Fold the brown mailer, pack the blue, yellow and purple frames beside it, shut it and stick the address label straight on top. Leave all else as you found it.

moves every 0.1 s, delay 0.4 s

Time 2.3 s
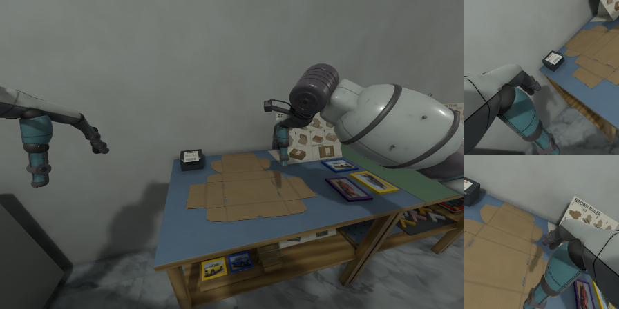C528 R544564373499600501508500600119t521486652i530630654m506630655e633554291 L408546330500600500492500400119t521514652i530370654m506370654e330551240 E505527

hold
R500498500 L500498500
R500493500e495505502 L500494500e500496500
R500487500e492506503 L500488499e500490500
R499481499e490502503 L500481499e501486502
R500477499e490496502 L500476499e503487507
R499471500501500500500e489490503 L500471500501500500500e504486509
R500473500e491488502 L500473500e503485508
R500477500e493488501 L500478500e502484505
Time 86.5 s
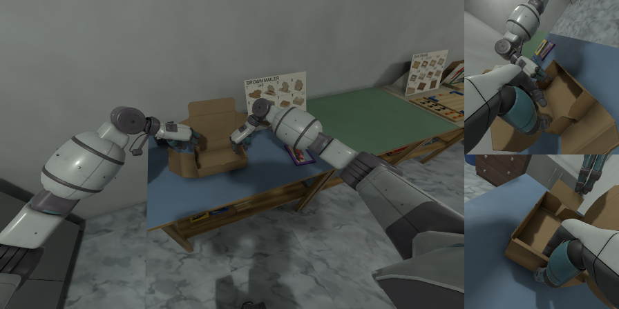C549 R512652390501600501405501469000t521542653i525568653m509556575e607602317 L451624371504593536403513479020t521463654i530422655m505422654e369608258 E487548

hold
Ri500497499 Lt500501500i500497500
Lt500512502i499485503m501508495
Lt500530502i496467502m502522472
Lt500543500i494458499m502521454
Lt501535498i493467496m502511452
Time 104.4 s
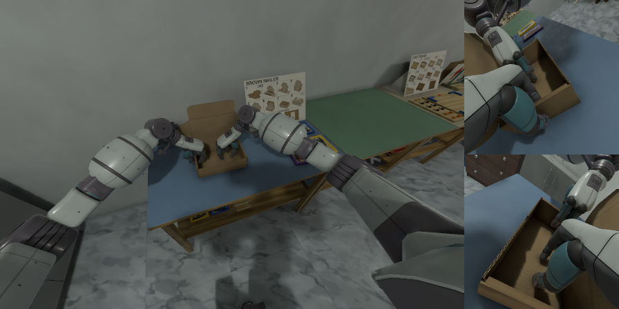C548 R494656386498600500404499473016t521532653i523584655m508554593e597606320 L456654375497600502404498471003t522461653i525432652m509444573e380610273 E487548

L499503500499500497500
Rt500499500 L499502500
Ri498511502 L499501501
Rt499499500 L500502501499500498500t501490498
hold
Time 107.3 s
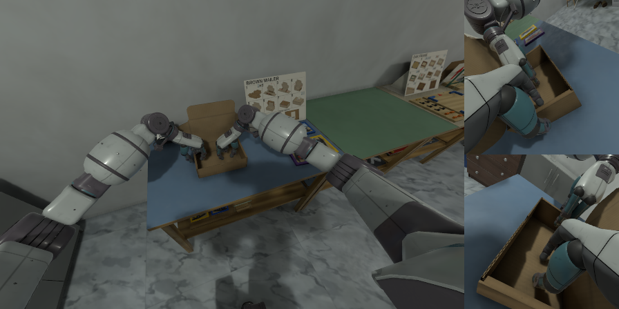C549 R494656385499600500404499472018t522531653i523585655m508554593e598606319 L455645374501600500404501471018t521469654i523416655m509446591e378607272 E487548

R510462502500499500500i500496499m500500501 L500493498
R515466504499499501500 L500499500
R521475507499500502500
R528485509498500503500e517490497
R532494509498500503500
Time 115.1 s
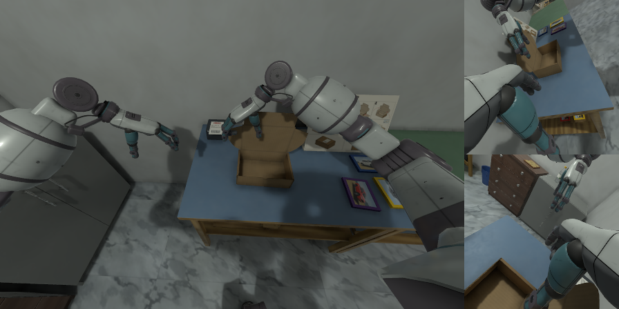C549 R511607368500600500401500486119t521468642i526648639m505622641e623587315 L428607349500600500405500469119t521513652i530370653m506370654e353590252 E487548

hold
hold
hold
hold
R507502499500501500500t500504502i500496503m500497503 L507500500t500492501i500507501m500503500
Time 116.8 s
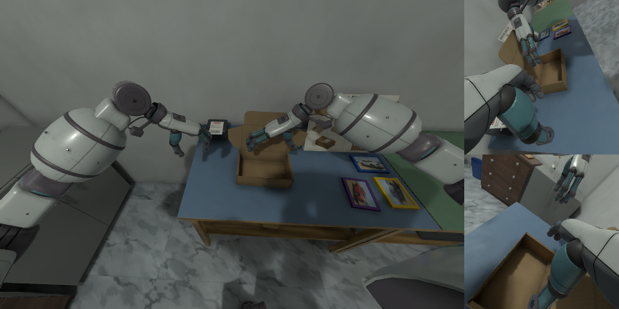C549 R548621360499600500400499500119t522463636i530654636m506655637e654577286 L466609351500600500405500467062t521482653i530401655m506398654e370598271 E487548

R556513496500502500500 Lt500498500i500504500m500505500
R557511499 Lt500498500m500503500
R558509500 Lt500498500
R558507501 Lt501491498i500506498m500503499
R558507501 Lt500499500i500501500m500501500
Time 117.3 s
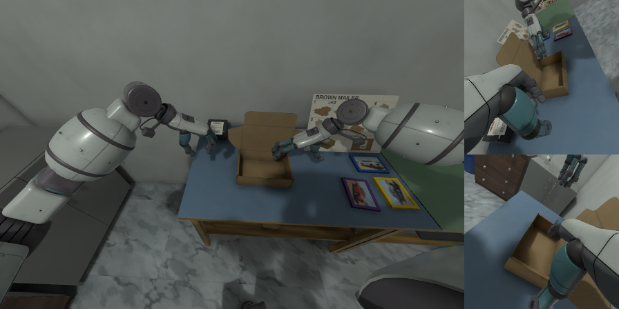C549 R576630356499600500400499508119t521462635i530654636m506655638e667556268 L469609351500600501405500467037t521471653i530413655m506413654e371599272 E487548

R558508500 Li500499500
R558507500 Li500497501
R558505501
R558503501
R559502500
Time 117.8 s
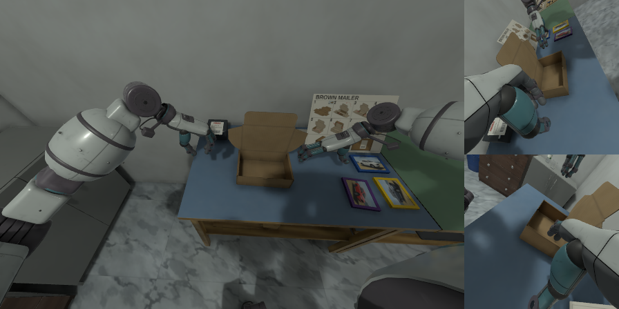C549 R605634356498600501400498508119t521462635i530654636m506655638e670539262 L469609351500600500405500467032t522468653i530416654m506415654e371599272 E487548

R558501501
R558501501
R558500501499499499500
R557500503
R555501507
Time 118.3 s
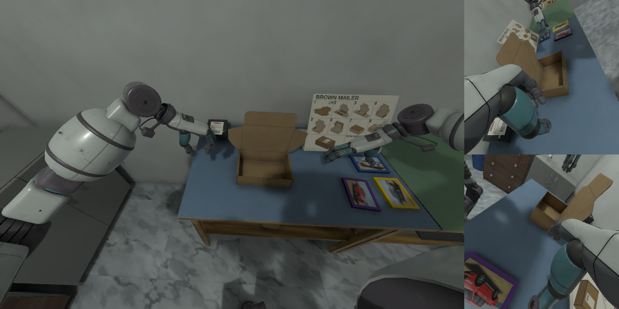C549 R635635356498600501400498508119t521462635i530654636m506655638e671532260 L469609351500600501405500467034t521469653i530415655m506415654e371598272 E487548

R551501516
R546501526
R540501534
R534502536
R524502529
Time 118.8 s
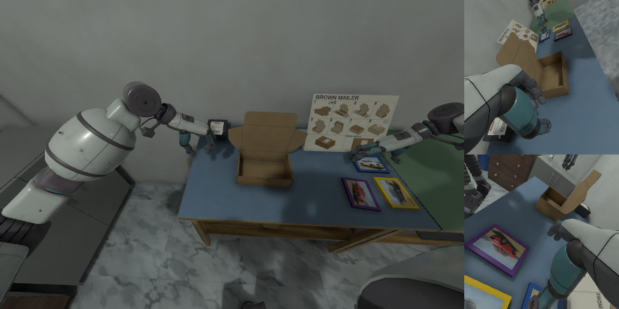C549 R663635360498600500400498507119t521462635i530654636m506654638e670541262 L469609351500600501405500467034t521469653i530415655m506415654e371599272 E487548

R514501519
R507499510
hold
hold
R500500500500499499500
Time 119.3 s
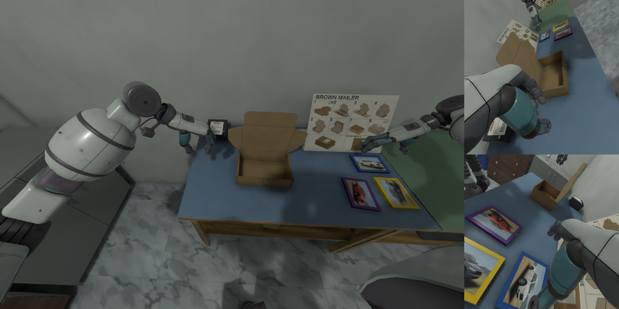C549 R679636373497600500400497507119t521462635i530654636m506655638e661565277 L469610351500600500405500467034t521469653i530415655m506415654e371598271 E487548

hold
R499500501500500500500
hold
R500501500t500501502i500499501m500497502
R500505500t500503505i500496504m500496503
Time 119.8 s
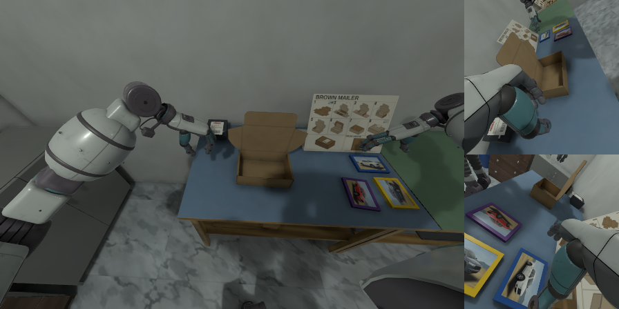C549 R680635374499600500400499507119t521462635i530654636m506655638e660566280 L469610351500600500405500467034t521469653i530415655m506415654e371598272 E487548

R500510500t500505503i500497502m500497501
R499520500500499500500t500499501i500500501m500499501
R499529501t500501501i500499500
R499536501500498500500t500506503i500494503m500497501
R499536501t500499499i500498501m500499501
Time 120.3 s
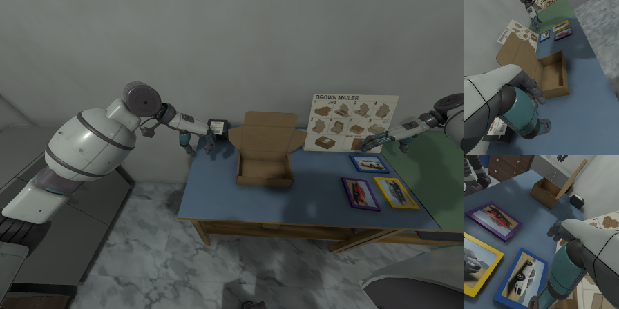C549 R680637374499600500400499507119t521465639i530651639m506651640e660567280 L469609351500600500405500467034t521469653i530415655m506415654e371598272 E487548

R499533500t500499500
R499528500t500504503i500498501m500498501
R500521500t500513507i500492504m500495502
R500515500t500498499i500502499m500501500
R501509500i500504498
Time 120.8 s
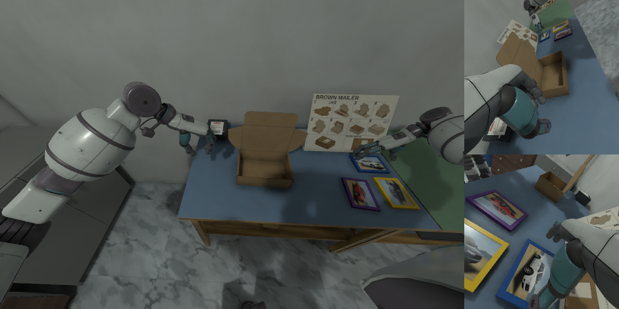C549 R680655374498600500400498505119t521466640i530649640m506650641e655575285 L469610351500600500405500467034t521469653i530415655m506415654e371598272 E487548

R500505500i500506498
R500502500i500502500
hold
hold
hold
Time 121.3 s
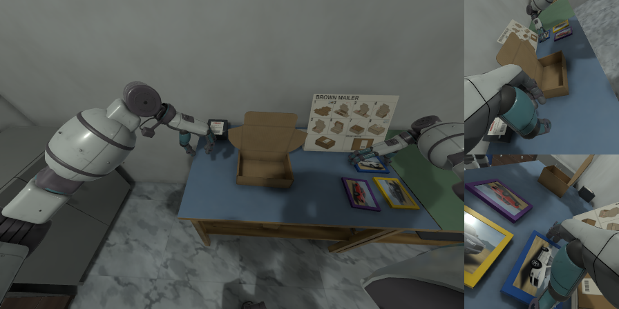C549 R680661375498600500400498505119t521466640i530650640m506650641e652579288 L469609351500600500405500467034t521469653i530415655m506415654e371598272 E487548

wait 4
Rt500504502i500495504m500496503
Rt500508504i500491506m500492506
Rt500511506i500489508m500490508
R501501500t500509505i500488507m500487508
Rt500503503i500499500m500495502
Rt500504501i500493501m500494499
Rt501516506i500486504m500491500
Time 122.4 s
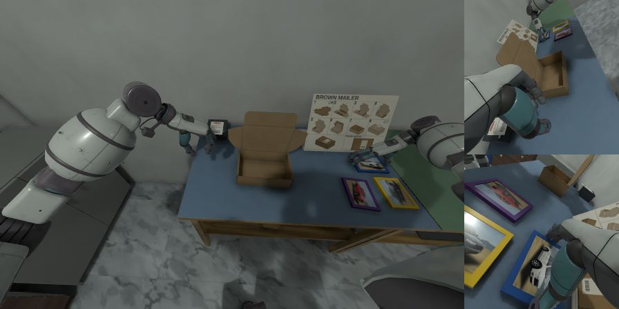C549 R680660375498600500400498505119t521472644i530642647m506647646e652579288 L469609351500600500405500467034t521469653i530415655m506415654e372599272 E487548

Rt501526508i499480506m500488502
hold
Rt501529507i499477507m500488504
Rt501529507
hold
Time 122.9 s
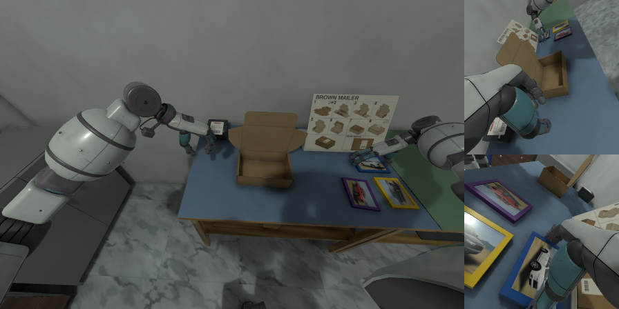C549 R680660375498600501400498505119t521474645i530640647m506641646e652579288 L469610351500600500405500467034t521469653i530415655m506415654e371599272 E487548

Ri499476507
hold
hold
hold
hold
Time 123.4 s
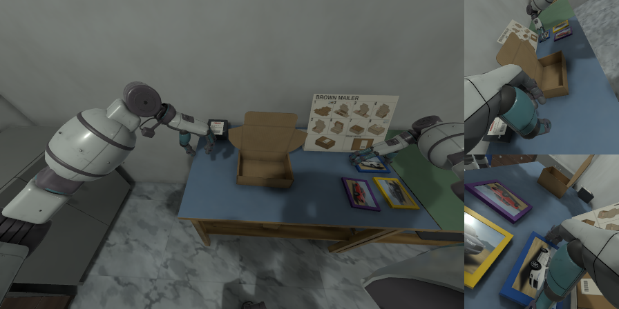C549 R680660375497600501400497505119t521475645i530640647m506641647e652579288 L469610351500600500405500467034t521469653i530415655m506415654e372599272 E487548

hold
R501500500
R500494500e507492495
R500482500
R500469500
R498459497
R494456492
R486460483e528458465
R477469474
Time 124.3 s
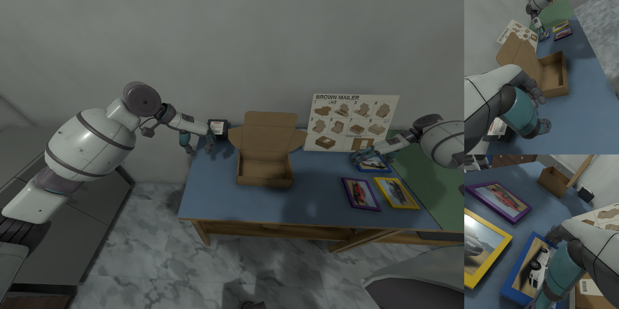C549 R680655374499600500400499505119t522475645i530640648m506640648e655574284 L469609351500600500405500467034t521469653i530415655m506415654e371598272 E487548

R468480466
R460488464
R453495471500501502500
R448498482
R444500492500501502500
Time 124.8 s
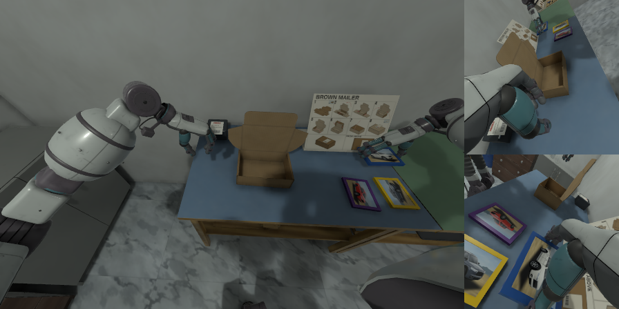C549 R673637367500600500400500505119t522475645i530640647m506640648e668552267 L469609351500600500405500467034t521469653i530415655m506415654e371598272 E487548

R442500497
R441500499
R440500499
R440500499501501501500
R439500500
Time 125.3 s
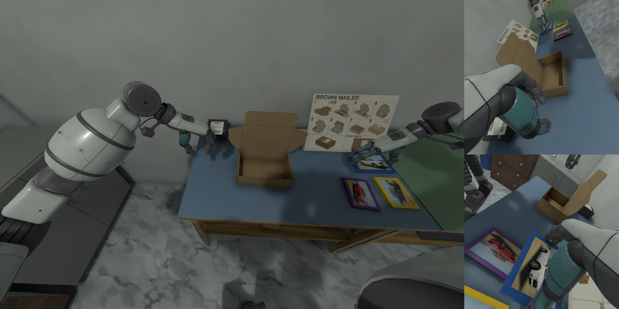C549 R647635356500600500400500506119t522475645i530640647m506640648e671533259 L469609351500600500405500467034t521469653i530415655m506415654e371598272 E487548

R440499500
R440499500t499528507m501491502
R440499500
R440500499500501501500
R440500499
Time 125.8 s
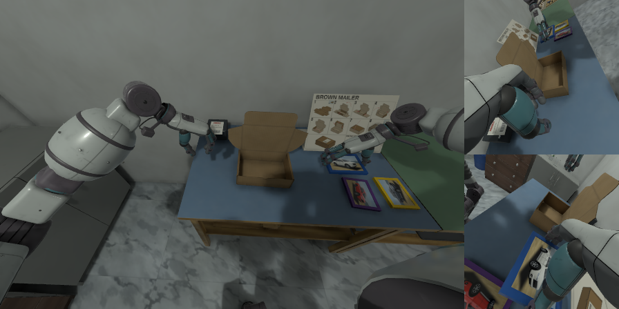C549 R617635356500600500400500507119t522475645i530640647m506640648e670537261 L469609351500600500405500467034t521469653i530415655m506415654e371598272 E487548

R440500500
R440500501
R440500501
R440499504
R441500506
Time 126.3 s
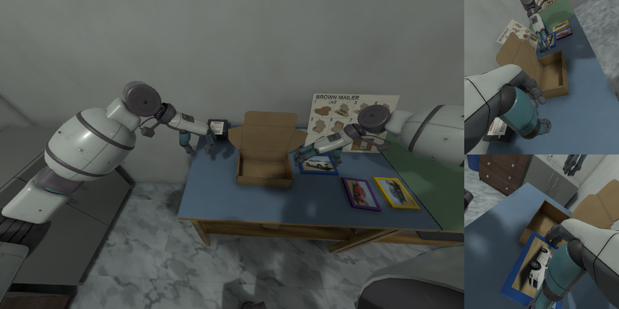C549 R587635355500600500400500508119t522475645i530640648m506640648e668553266 L469609351500600500405500467034t521469653i530415655m506415654e371598272 E487548

R442502508
R446504508e473536528
R454510508
R465517506
R479527503
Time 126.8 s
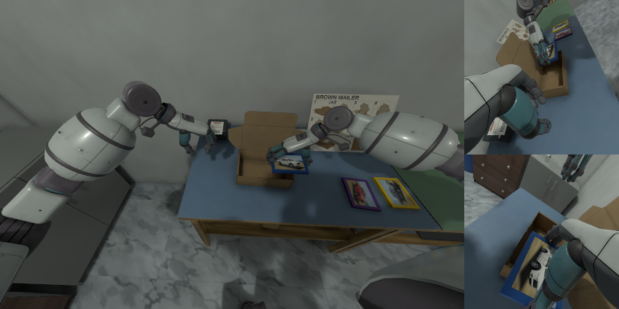C549 R554635358500600499400500508119t521475645i530640648m506640648e658577278 L469609351500600500405500467034t521469653i530415655m506415654e371598272 E487548

R490532501
R497535500
R500534499
R500526500
R500520499t501528507i498475507
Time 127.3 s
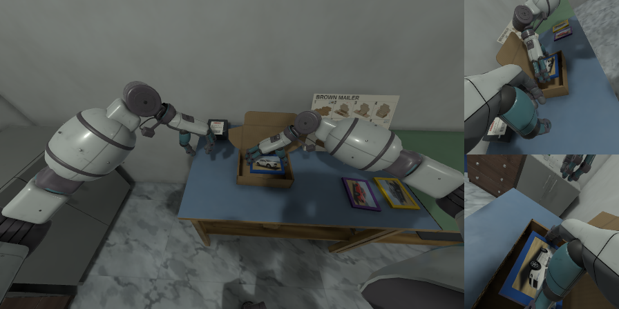C549 R539644360500600499400500508119t521475645i530640648m506640648e647590286 L469609351500600500405500467034t521469653i530415655m506415654e372598272 E487548

R500511500
R500506500
R501503500
hold
hold
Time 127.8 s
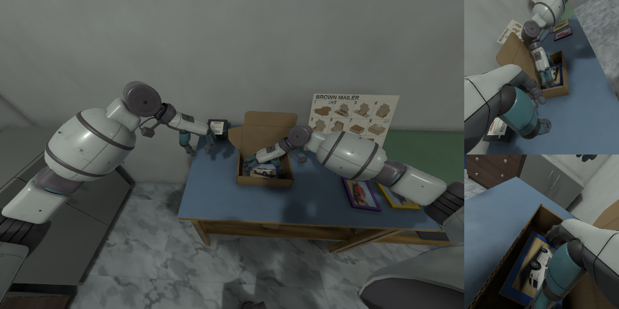C549 R538658360499600500400499508119t522475645i530640648m506640647e646595285 L469609351500600500405500467034t521469653i530415655m506415654e371598272 E487548

Rt502524508i498482506m501493502
Rt499507503i499494503m500498501
Rt499500500i500501500m500501500
Rt498500499i500501499m500501499
R500501500t500500499m500501499
R500499500t502499499i500500499m500501499
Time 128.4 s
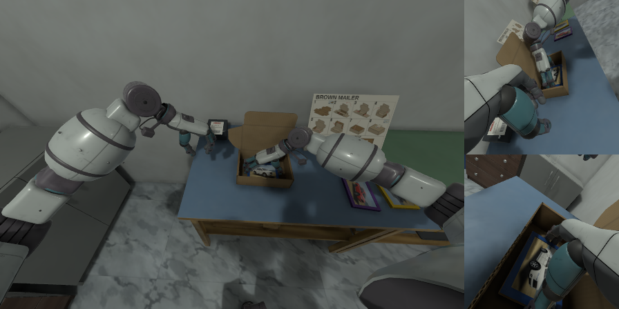C549 R538658361498600500400498508119t522474645i530641648m506640647e646595284 L469609351500600500405500467034t521469653i530415655m506415654e371598272 E487548

R500495500t500497499i500502498m500503498
R500490500t501492496i500508493m500508494
R500483500t497491495i500509492m500508494
R500478500t499495496i500506495
R500470500
R502466500
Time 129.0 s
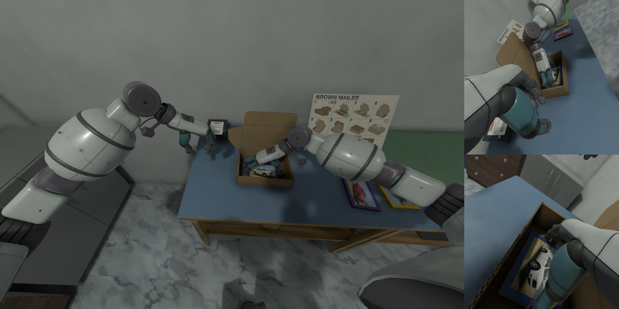C549 R538657361499600500400499508119t523471643i530643645m506644645e646595285 L469609351500600500405500467034t521469653i530415655m506415654e371598272 E487548

R508465499
R519469497
R533477494e524468484
R546485492500501501500
R554493491
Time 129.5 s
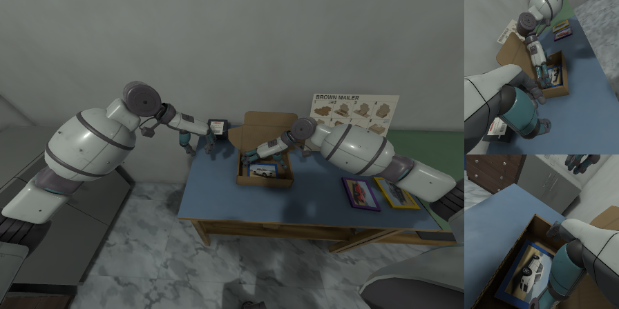C549 R539644360499600500400499508119t522464639i530651639m506651640e649589286 L469609351500600500405500467034t521469653i530415655m506415654e371598272 E487548

R557498490499502500500
R558500491499506500500
R558500491499511500500
R557501490500516500500
R556500489500519499500
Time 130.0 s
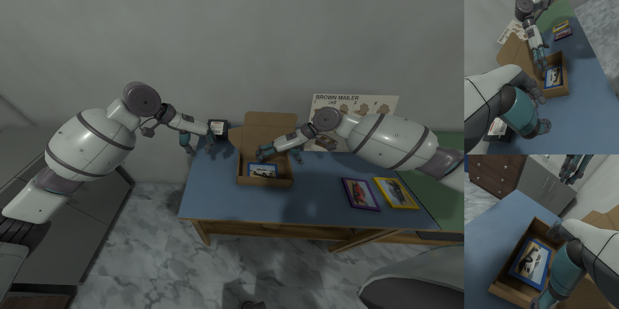C549 R559635357498600501400498509119t522464639i530651639m506651640e662570274 L469610351500600500405500467034t521469653i530415655m506415654e371599272 E487548

R556500488500521499500e505417478
R557500488500522500500
R558500489500522500500
R559500489500522500500
R558500489500522499500
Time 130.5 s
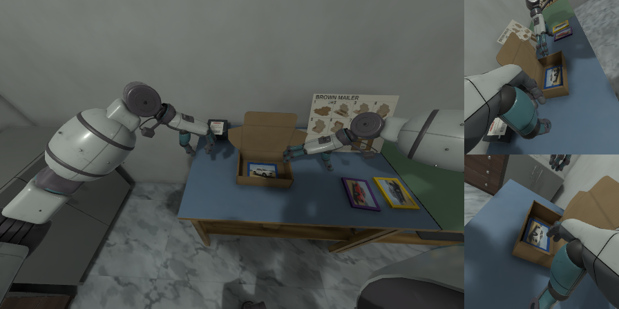C549 R587635352499600500406499533119t522464639i530651639m506651640e670531260 L469609351500600500405500467034t521469653i530415655m506415654e371599272 E487548

R558500488500522499500
R557500488500522499500
R556500488500522500500
R556501488500522499500e501493471
R557501489500522499500e501495472
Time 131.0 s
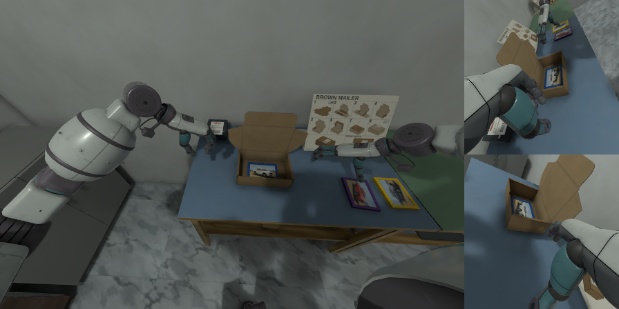C549 R617635346499600500426499567119t522464639i530651639m506651640e669509248 L469610351500600500405500467034t521469653i530415655m506415654e371599272 E487548

R557500489500522499500e501497474
R557500489500522499500e499493480
R556500488500521499500e498493484
R556501488500521499500
R554500490500521499500
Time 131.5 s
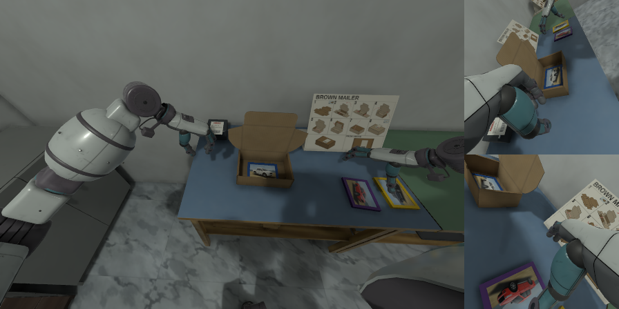C549 R646635340499600501457499590119t522464639i530651639m506651640e670505233 L469609351500600500405500467034t521469653i530415655m506415654e371598272 E487548

R551500490500520499500
R539500493500515499500
R525500495500510499500
R512500498
hold
